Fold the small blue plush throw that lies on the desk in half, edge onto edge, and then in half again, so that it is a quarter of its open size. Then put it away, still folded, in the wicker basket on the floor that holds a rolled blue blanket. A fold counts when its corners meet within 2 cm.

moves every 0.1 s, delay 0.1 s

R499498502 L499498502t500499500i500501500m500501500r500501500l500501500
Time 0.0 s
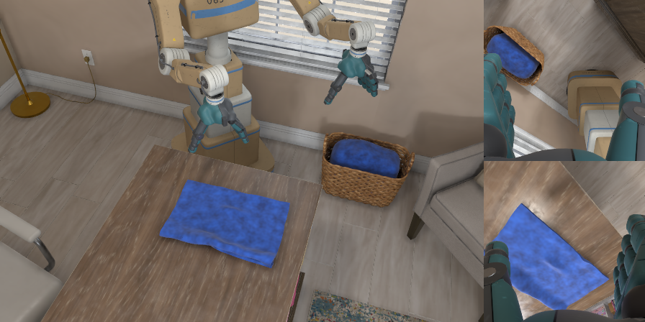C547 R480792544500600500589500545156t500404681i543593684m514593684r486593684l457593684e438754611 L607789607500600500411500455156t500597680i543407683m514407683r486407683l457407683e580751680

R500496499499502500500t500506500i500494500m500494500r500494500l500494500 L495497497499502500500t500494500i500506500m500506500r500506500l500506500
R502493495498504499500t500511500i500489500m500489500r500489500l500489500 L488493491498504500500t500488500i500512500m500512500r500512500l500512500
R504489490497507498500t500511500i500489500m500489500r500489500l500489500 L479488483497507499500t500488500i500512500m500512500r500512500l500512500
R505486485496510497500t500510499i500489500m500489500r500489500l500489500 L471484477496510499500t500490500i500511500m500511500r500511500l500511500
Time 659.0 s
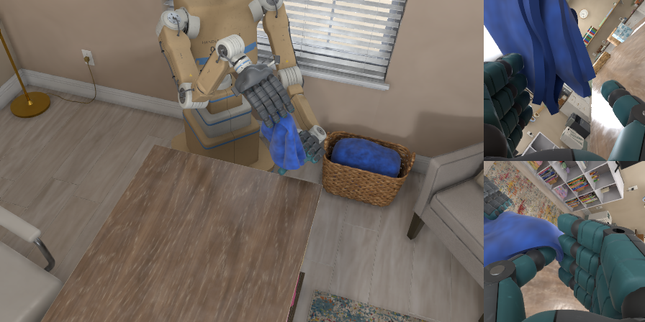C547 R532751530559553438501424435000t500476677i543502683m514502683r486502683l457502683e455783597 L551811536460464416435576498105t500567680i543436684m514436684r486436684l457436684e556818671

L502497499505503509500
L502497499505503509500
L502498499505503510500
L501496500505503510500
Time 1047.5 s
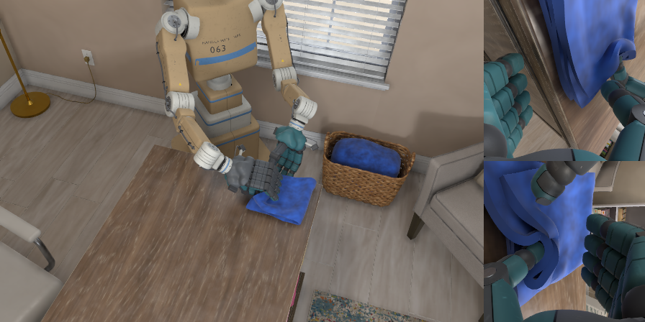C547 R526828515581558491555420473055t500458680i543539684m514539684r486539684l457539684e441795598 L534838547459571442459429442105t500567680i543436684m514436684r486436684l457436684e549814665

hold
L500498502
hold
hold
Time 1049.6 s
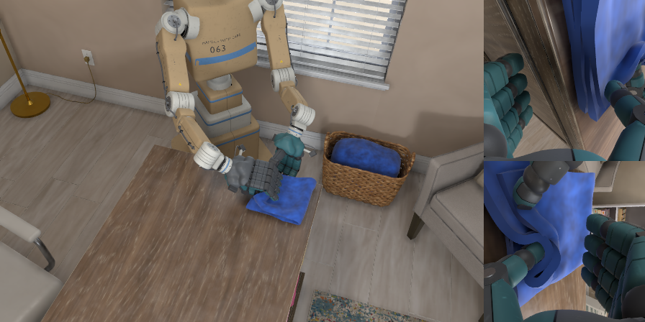C547 R526828515581558491554420473056t500458680i543539684m514539684r486539684l457539684e441795598 L534846548460570442459429443108t500570680i543436684m514436684r486436684l457436684e548817667

L501499508
R499498503t500499501 L501499508t500496501
Lt500495501
Lt500495500
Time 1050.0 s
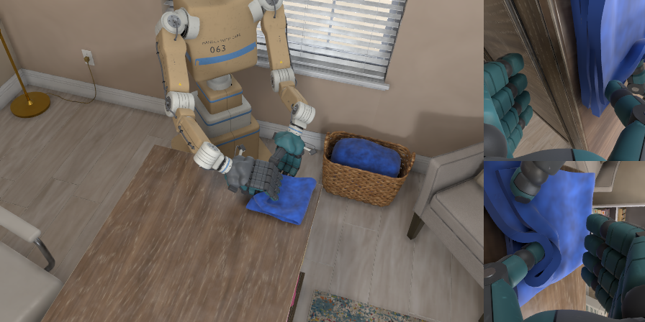C547 R526828515581558491554420473056t500458680i543539684m514539684r486539684l457539684e441795598 L535846550460571442460429442108t500570680i543436684m514436684r486436684l457436684e547819669

L500499503t500494500
hold
Lt500494500
hold
R500497503498499499500
R499495503496499498500
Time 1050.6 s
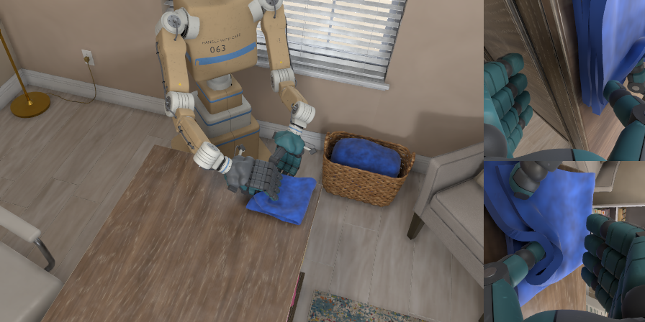C547 R526828515581558491554420474056t500458681i543539684m514539684r486539684l457539684e440795598 L535846550459570442460429442106t500568680i543436684m514436684r486436684l457436684e547819669

R498494503494499498500
R497494503493498497500
R497495501495500498500
R496496497498503499500
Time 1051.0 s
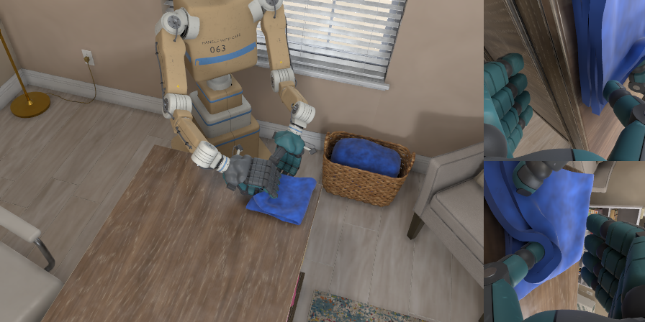C547 R525827515583554487552417482056t500457681i543539684m514539684r486539684l457539684e437800600 L535846550459570442460429442105t500567680i543436684m514436684r486436684l457436684e547819669

R496497495500505499500t500500499 L501500502
R496497494500505499500
R496497494500505500500 Lt500496501
R496498494500505500500
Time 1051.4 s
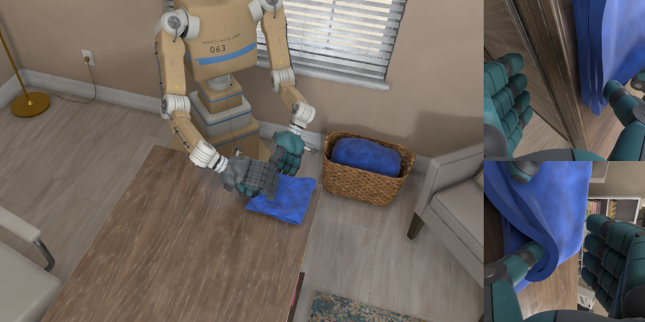C547 R523826511582554482550416478056t500457680i543539684m514539684r486539684l457539684e436800600 L535846550459570442459429442105t500567680i543436684m514436684r486436684l457436684e548819669

R495498494500506500500
R495498494499506500500
R495498494499505500500
R496498493500505500500
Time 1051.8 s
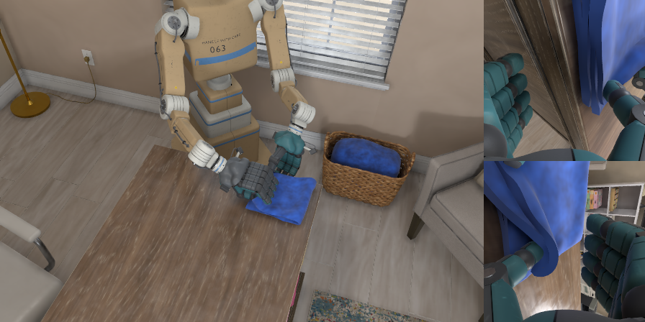C547 R521827508580554475548416474056t500457680i543539684m514539684r486539684l457539684e435801600 L535846550459570442459429443105t500567680i543436684m514436684r486436684l457436684e548819669

R496497493500506500500
R496497494500506500500
R495498494499505500500
R495498494499505500500
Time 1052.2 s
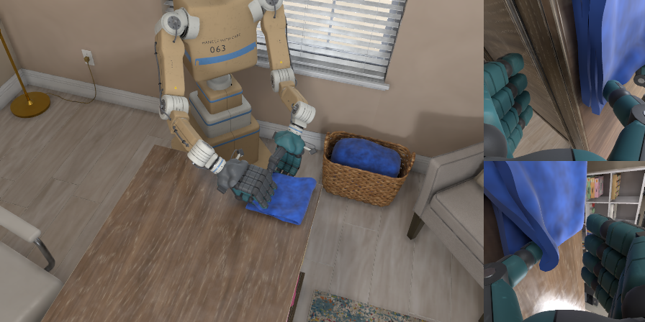C547 R519827504578554468546416470056t500457680i543539684m514539684r486539684l457539684e434802600 L535846550459570442459429443105t500567680i543436684m514436684r486436684l457436684e548819669

R495498495500505500500
R495497495500505500500
R495497495500505500500
R494498495500504500500
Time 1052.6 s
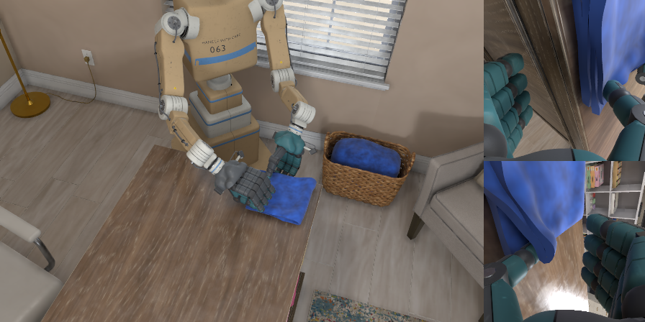C547 R516826500576554463543416467056t500457680i543539684m514539684r486539684l457539684e433802601 L535846550459570442459429443105t500567680i543436684m514436684r486436684l457436684e548819669

R494499494500504500500
R495498494499505500500
R496497495499505500500
R495498495500505500500
